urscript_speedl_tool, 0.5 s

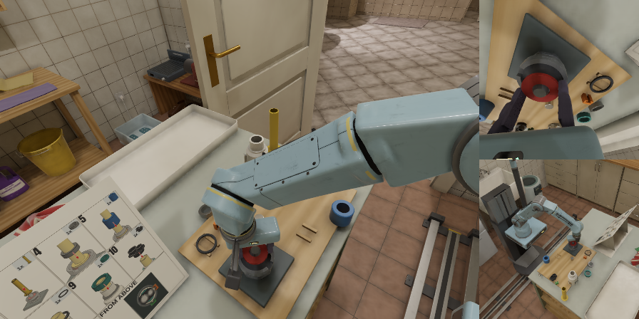R -40 511 259, 0 100 0, -99 0 -12, 53. Camera 603, -6 68 73, 100 9 0

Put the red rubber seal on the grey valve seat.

speedl(in_tool([0.000, 0.000, 0.014, 0.00, 0.00, 0.00]), a=5)
rq_move(88)
